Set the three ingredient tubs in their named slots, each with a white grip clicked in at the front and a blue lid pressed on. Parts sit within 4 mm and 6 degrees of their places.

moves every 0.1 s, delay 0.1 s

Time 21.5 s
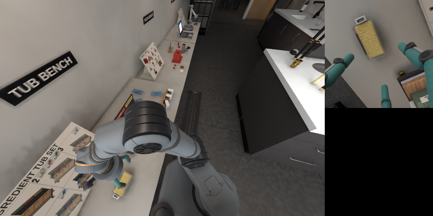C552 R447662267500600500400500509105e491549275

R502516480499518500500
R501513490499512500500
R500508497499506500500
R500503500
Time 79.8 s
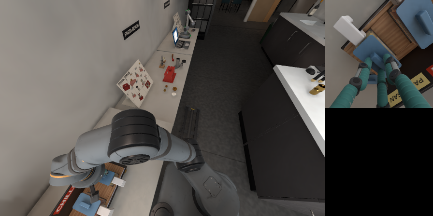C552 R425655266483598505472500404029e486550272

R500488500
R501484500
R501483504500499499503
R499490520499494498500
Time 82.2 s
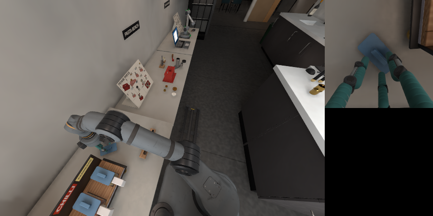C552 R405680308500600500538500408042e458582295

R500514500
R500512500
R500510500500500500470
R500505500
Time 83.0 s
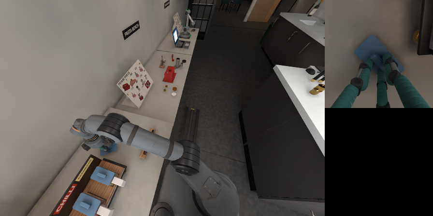C552 R406688309500600500538500408024e457586295

hold
hold
hold
R500493500
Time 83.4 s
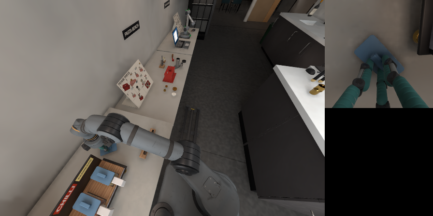C552 R406688309500600500538500408022e457586295

R500485500
R501472500500502500500
R501460500500505500500
R501451500500507499500
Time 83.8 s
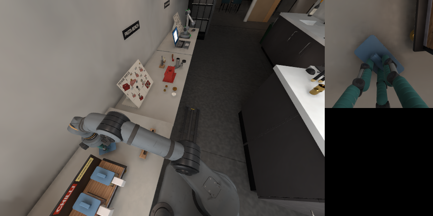C552 R406681309499600500537500407022e458582295

R501449499500507499500
R500448497500507499500
R501448495500507499500
R502450488500507499500
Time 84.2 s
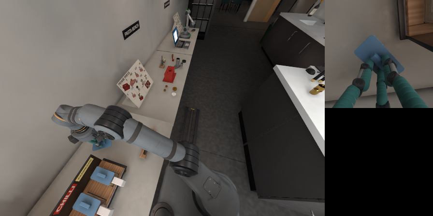C552 R406659308499600500527500404022e462572293

R502453481500507499500
R503458471500507499500
R504466462500507499500
R506477454500506499500
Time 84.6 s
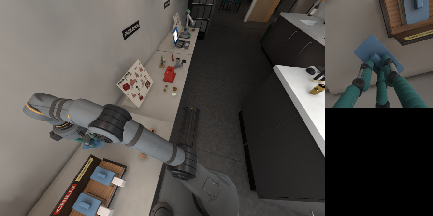C552 R407639301500600500517500401022e465564287

R506487449499506499500
R506495447499507500500
R506501447499507500500
R506504448499507499500
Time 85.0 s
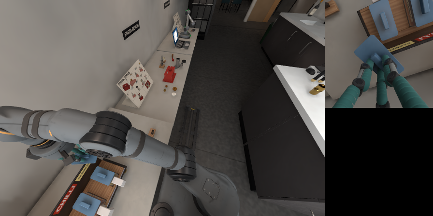C552 R409632280500600500507500400022e469557276

R505506448499507499500
R505507447500506500500
R506506447500506500500
R506506448499507500500
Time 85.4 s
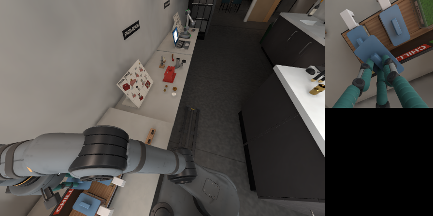C552 R412634257501600501496501400022e470555264

R505507448499507500500
R504509449499507500500
R502511449499506500500
R499514450500506500500
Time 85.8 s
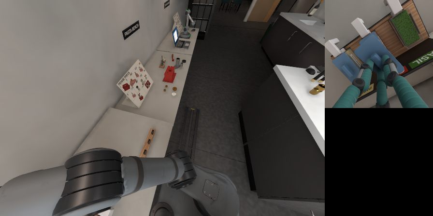C552 R415637234501600500486500401022e470555253

R495518453500507500500
R490523464499506501500
R486525476499505501500
R486521489499504501500
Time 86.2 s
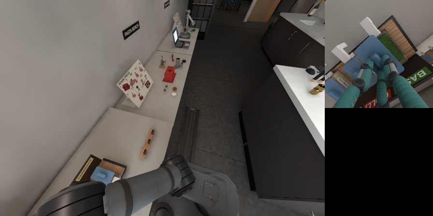C552 R413645215501600501476501403022e465561240

R488516498
R493508502499501501500
hold
hold
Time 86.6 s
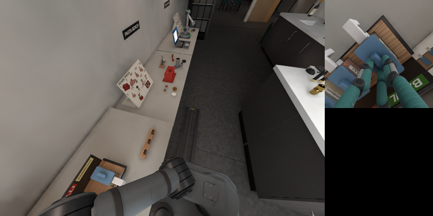C552 R409653211501600500472500404022e460566237

hold
R500504500
R500508500
R501508500
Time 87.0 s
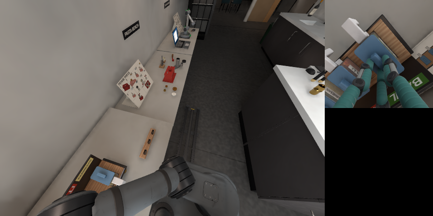C552 R408653212500600500472500404022e460566237

R500507500
R500507500
R500507500
R500507500
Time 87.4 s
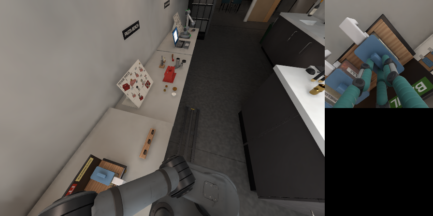C552 R408657211500600500472500404022e460568237

R500508500
hold
R500507500
R500504500
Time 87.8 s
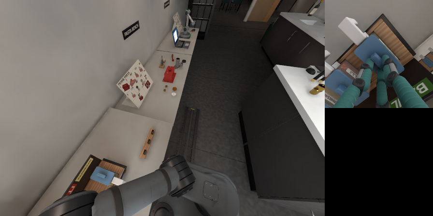C552 R408657211500600500472500404022e459568237

R500501500500500499500
R500499500
R500497500
R500497500
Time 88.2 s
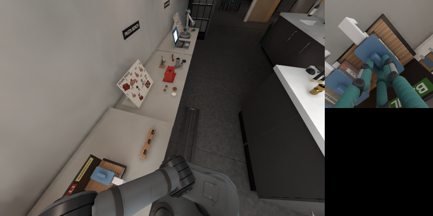C552 R409657212501600500472500404022e460568237

hold
hold
hold
R500501500
R500502500500500500510
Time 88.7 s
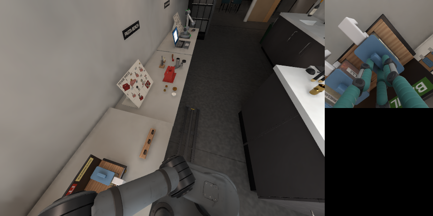C552 R408656212501600500472500404022e460568237

R500501500500500500507
hold
hold
R500499500500500500508
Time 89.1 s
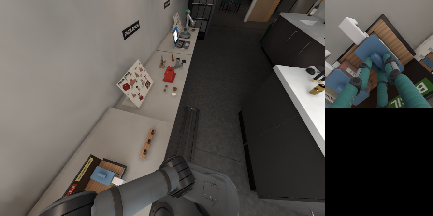C552 R408657212501600500472500404029e460568237

R500495500
R500489500
R500484500
R502480500500500500516
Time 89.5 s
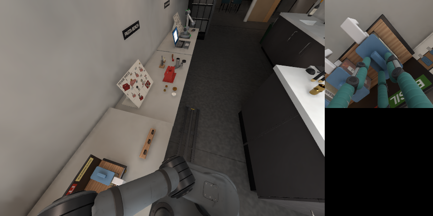C552 R408653212500600500472500404037e460567237

R506476498
R511471497500500500528
R514468496
R515467496501500499519
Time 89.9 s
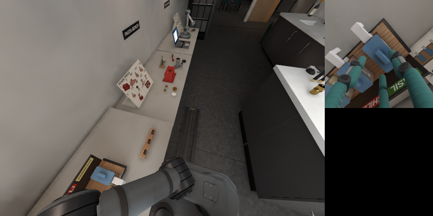C552 R412642211500600499472499404061e464562238

R514470496
R512474496
R509481497
R506487499
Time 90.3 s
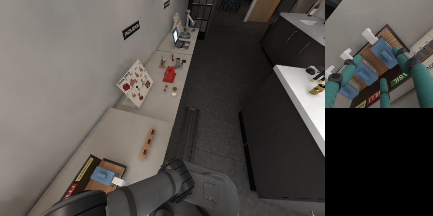C552 R417629209500600500472500404075e469556237

R503494499
hold
hold
hold
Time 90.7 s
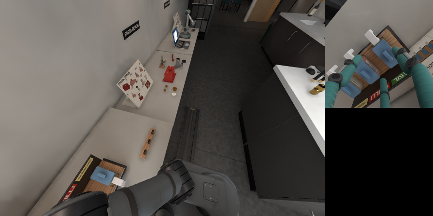C552 R418627209501600500472500404075e470555237

hold
hold
hold
hold
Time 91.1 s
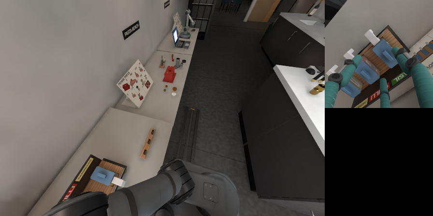C552 R418627209501600500472500404075e470555237

hold
hold
hold
hold
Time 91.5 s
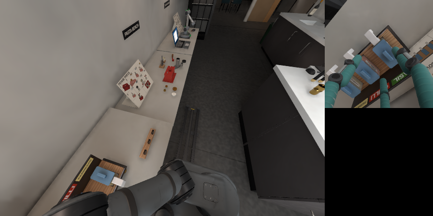C552 R418627209501600500472500404075e470555237

done
